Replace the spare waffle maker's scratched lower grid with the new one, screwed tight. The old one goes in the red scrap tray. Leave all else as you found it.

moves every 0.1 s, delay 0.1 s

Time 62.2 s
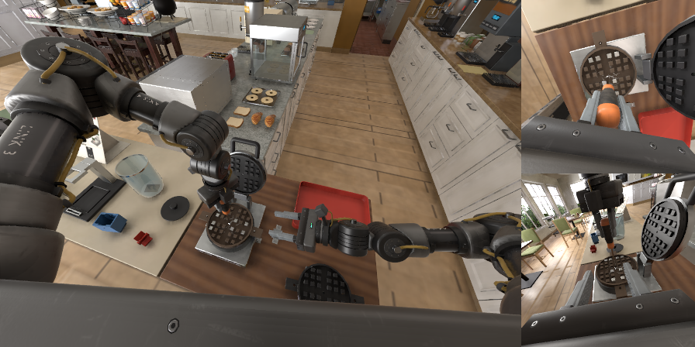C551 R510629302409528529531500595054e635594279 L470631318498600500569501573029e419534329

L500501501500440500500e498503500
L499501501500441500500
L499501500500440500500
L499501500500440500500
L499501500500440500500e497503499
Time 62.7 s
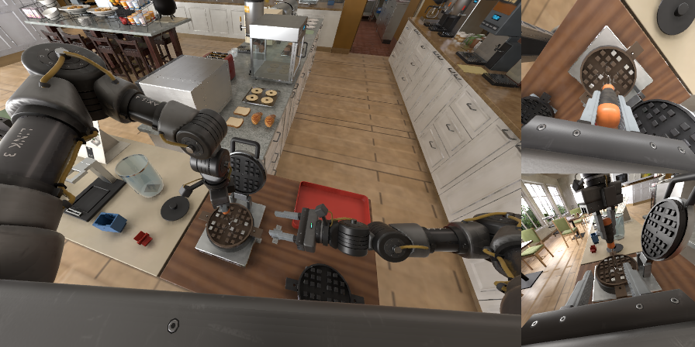C551 R510629302409528529531500595054e635594279 L469631318498600498465501594029e417536329

L499501500500444500500
L499501500500463500500
L500501500500484500500
hold
hold
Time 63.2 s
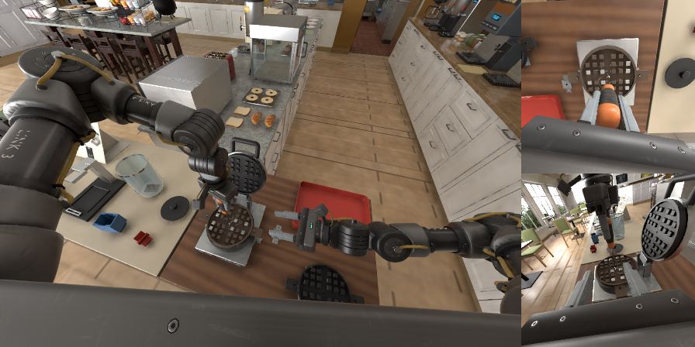C551 R510628302409528529531500595054e635594279 L469631318500600498416501554029e415537329

hold
L500494500
L500487500
L501478499499500497500
L503476496498499493500
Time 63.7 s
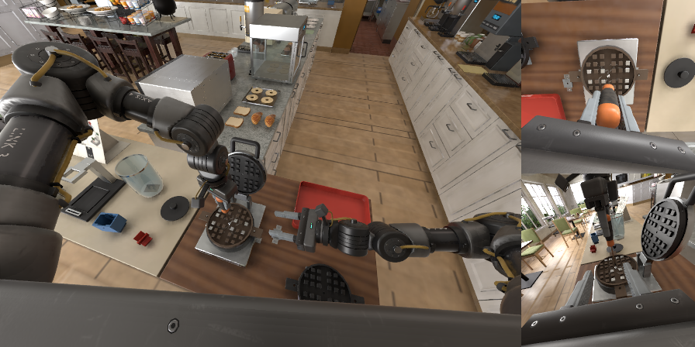C551 R510628302409528529531500595054e635594278 L469629318500600498416501554029e415535328

L508481492494496485500
L512489488491494477500
L513497487489494472500
L513500487489494471500e442537475
L514503487488494472500
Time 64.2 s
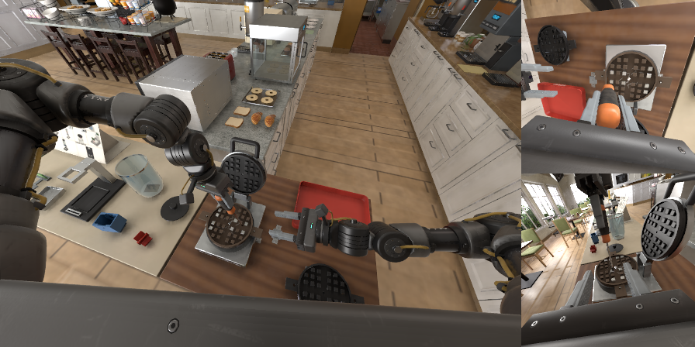C551 R510628302409528529531500595054e635594279 L474621314532594487418535546029e396539322

L515505486487494472500
L515507486486494472500
R499499499500500500504 L514508487486494472500
R489494499 L511507488487495473500
R477489499 L510506489488496475500
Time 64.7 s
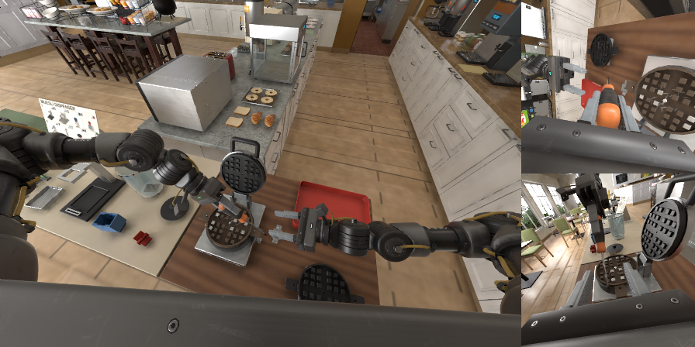C551 R509628302409528529531500595058e635594279 L481623307571565474440576526029e374560309

R465483500 L507505492490497481500e490528482
R459482500 L505504494493498486500e495519488
R458486502 L503502497496498493500
R462495504 L501501499498499497500
R467502506 L501499500
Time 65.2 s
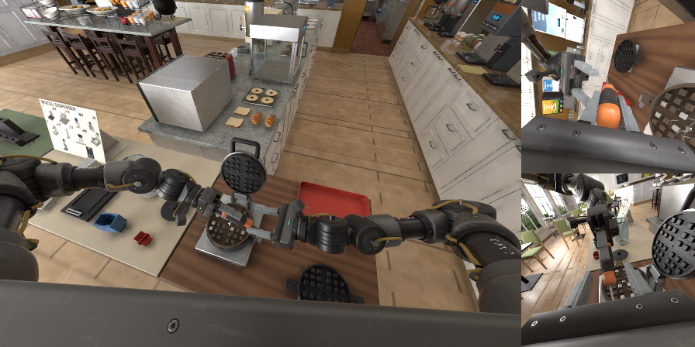C551 R492622302409528529530500595058e621599290 L484626304586542471460591513029e369573300

R473506507
R478508507e477507510
R483507505500500500460e482505508
R490505503500500500460e489503505
R496502501500500500460
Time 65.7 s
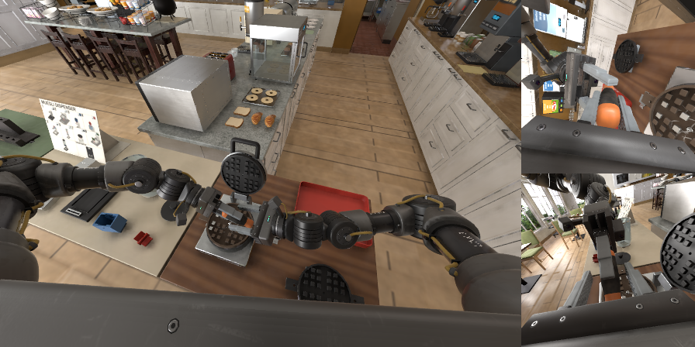C551 R480625305409528529530500595056e608604296 L484626304586541470461591512029e369574300

R500500500500500500460
R501499499500500500466
hold
hold
hold
L500500501500500500521
